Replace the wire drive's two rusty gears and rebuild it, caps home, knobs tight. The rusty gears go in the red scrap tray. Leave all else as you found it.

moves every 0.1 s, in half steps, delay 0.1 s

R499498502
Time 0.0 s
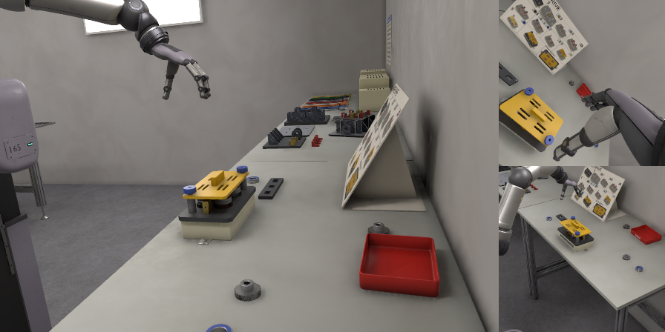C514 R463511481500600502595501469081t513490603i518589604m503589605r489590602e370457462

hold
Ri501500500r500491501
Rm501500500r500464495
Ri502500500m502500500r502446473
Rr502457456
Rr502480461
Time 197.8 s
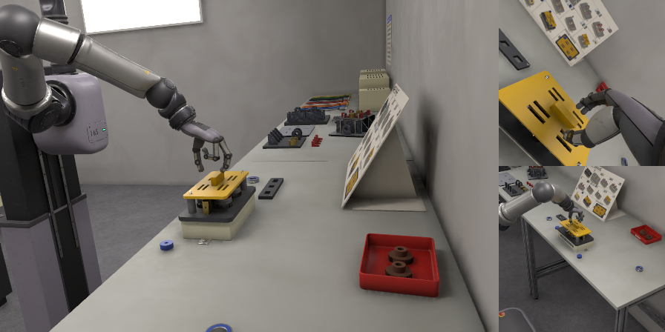C514 R473554481500600501597501477041t512513605i520566606m505566605r492534555e392476453

R457480446500482500500
R430482414500472500500e379540433
R415498397500466500500e360568425
R412528397500464500500
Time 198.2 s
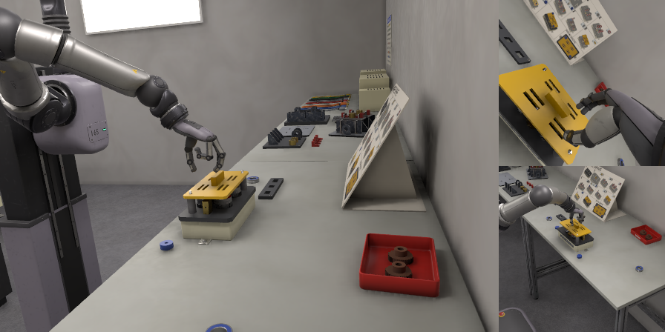C514 R468552474500600501599501485041t512513605i520566606m505566605r492534555e382477448

R417556405500462500500
R427586422499462502500
R439612440499460502500
R456620458497464501500
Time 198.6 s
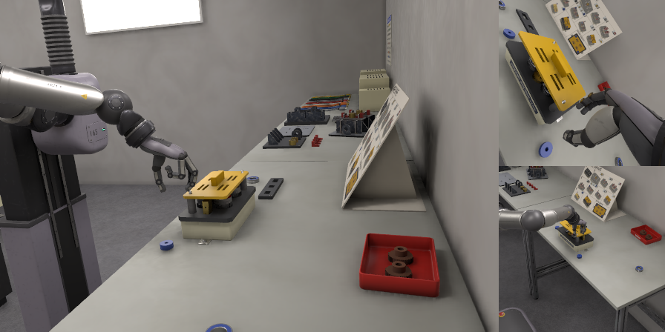C514 R452561456500600502600500508041t512513605i520566606m505566605r492534555e358500436

R474616475498470499500
R487588487498478499500
R496552495
hold
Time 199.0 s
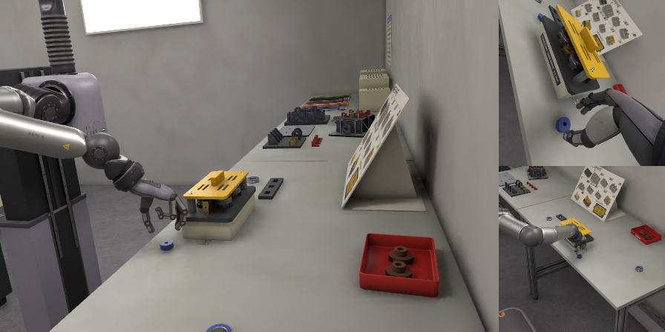C514 R448579451500600501597500525041t512513605i520566606m505566605r492534555e358508435

hold
hold
hold
R501500503
R502504504
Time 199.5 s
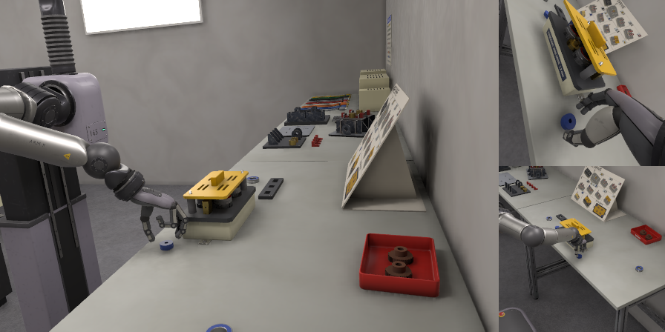C514 R448580451500600501597500526041t512513605i520566606m505566605r492534555e358507435

R502514504
R503522502
R503526502
R502522504
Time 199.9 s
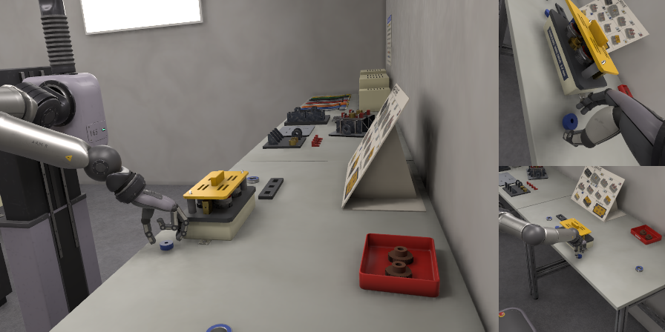C514 R448583451500600501597500526041t512513605i520566606m505566605r492534555e361506435

R501514503
hold
hold
R501500503
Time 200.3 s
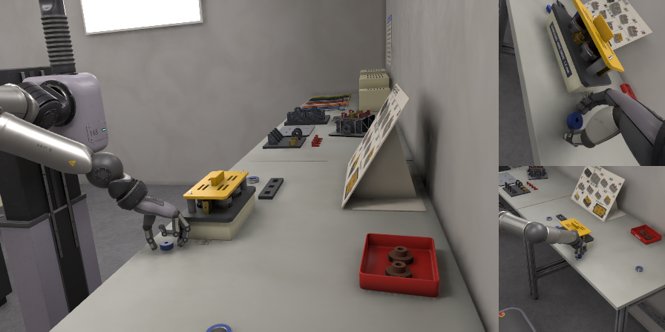C514 R448585451500600501597500526041t512513605i520566606m505566605r492534555e362505435

hold
hold
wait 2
Rt500504500i500495500m500496500
Rt500505500i500494500m500495500
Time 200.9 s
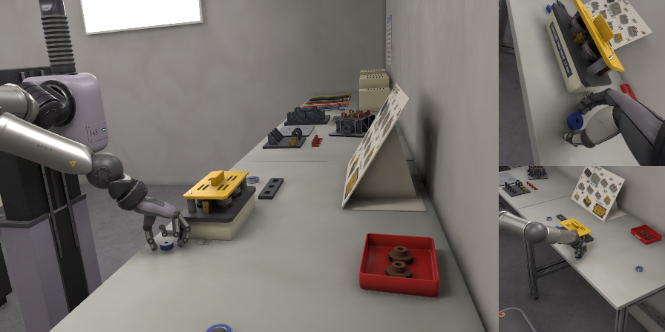C514 R449585451500600501597500526041t512513605i520566606m505566605r492534555e363505435

Rt500505500i500494500m500495500
Rt500505500i500493500m500495500
Rt500505500i500493500m500495500
Rt500505500i500493500m501495500
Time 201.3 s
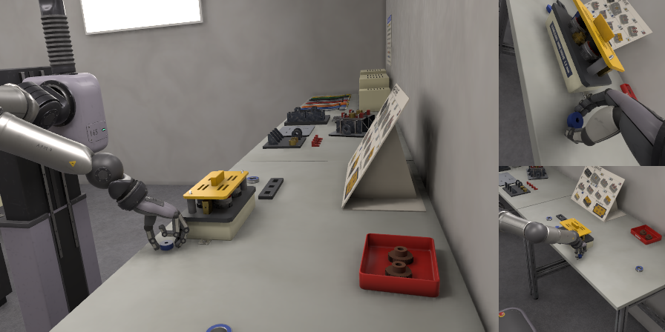C514 R449585451500600501597500526028t512518605i520558606m505559605r492534555e363505435

Rt500505500i500493500m501495500
Rt501500500i500498499m500495500
Rt501505499i500495498m500498499
Rt501513497i499493498m499497498r500500499
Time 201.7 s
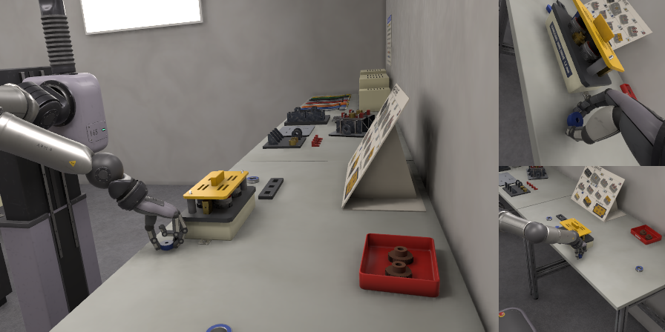C514 R449585451500600501597500526024t512518605i520554606m505555606r492534555e363505435

Rt502520494i499491497m500495497r500500497
Rt502520494i498490497m500493497
Ri498489496m500492497
Rr500500498
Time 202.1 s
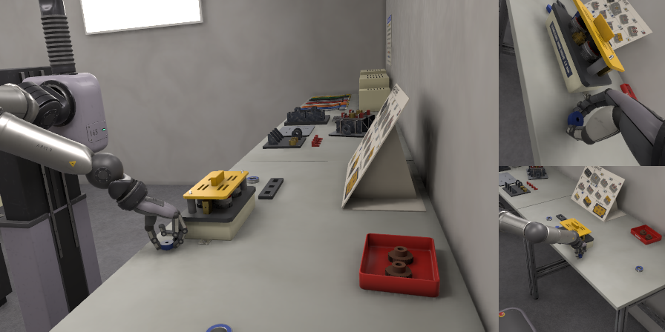C514 R448585451500600501597500526020t512522604i521554606m505555605r492534553e363505435

R499494502r500500498
R501468503499498502500i498489497r500500498
R502436504499492502500e464518500
R506402509500480500500r500500498
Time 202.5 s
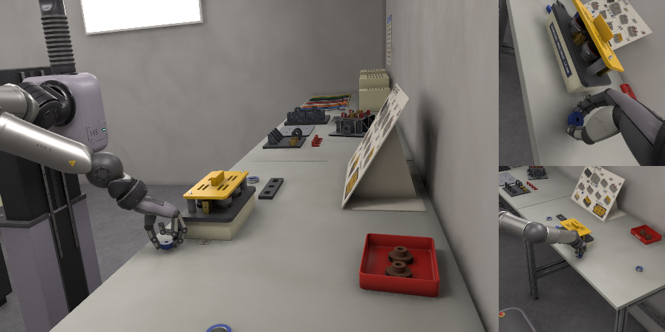C514 R449583451499600501596500526020t512522604i521554606m505555605r492534550e360506435

R512384515500470500500e476516500
R521378526500462500500e503482502
R529384536500460500500r500501499e533452505
R541398550500458500500e552432509
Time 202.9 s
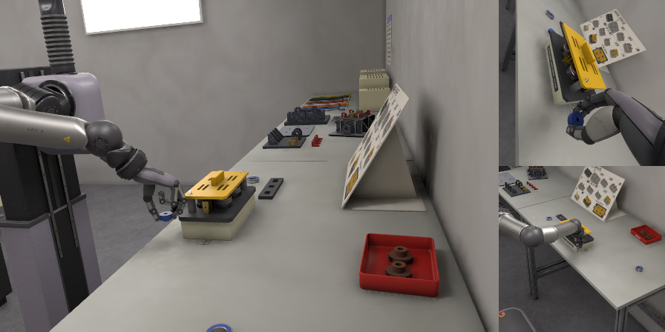C514 R451565454500600500591500542020t512522604i521554606m505555605r492534549e359505435

R546416560500458500500
R548454561502458501500r500501499
R542492555502462501500
R528524541502470501500
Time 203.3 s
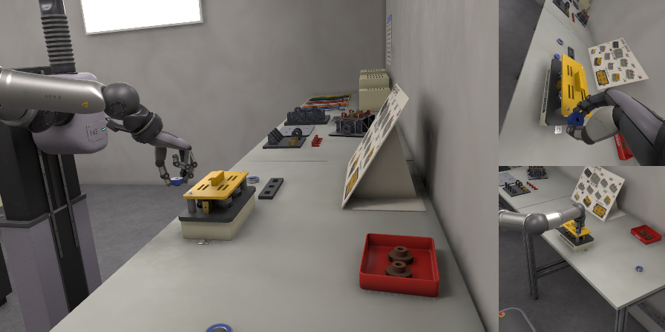C514 R458552463499600500578501562020t512522604i521554606m505555605r492535548e370495437

R515538524501480498500
R504530512
R501516506
hold
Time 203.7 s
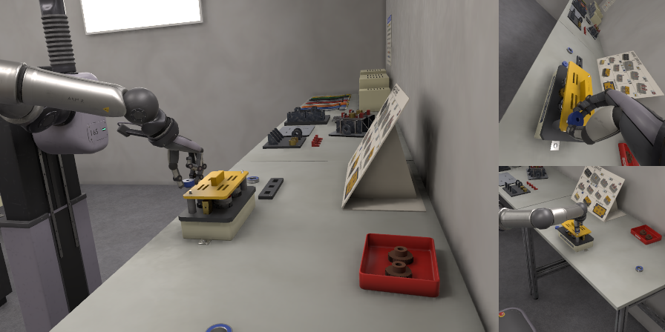C514 R461557467499600501571500571020t512522604i521554606m505555605r492535547e375495438

hold
hold
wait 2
Re496516495
Re494530491
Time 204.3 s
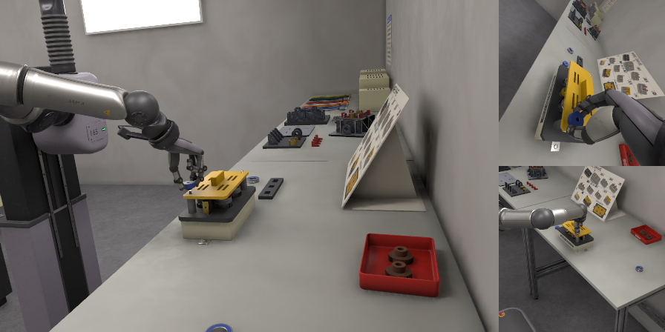C514 R461558467499600501571500571020t512522604i521554606m505555605r492535547e375495438

Re491538489
hold
Re496520495
hold
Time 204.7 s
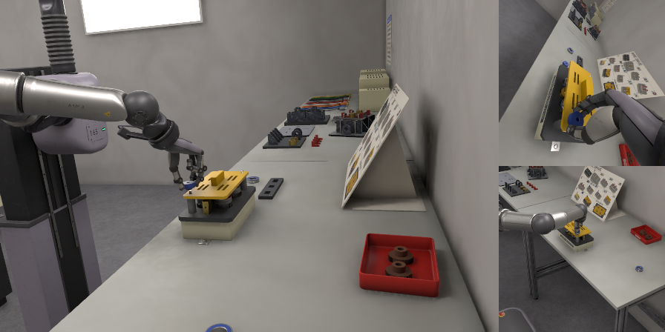C514 R461558467499600501571500571020t512522604i521554606m505555605r492535547e374500436

hold
hold
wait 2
R501500506
R501506506
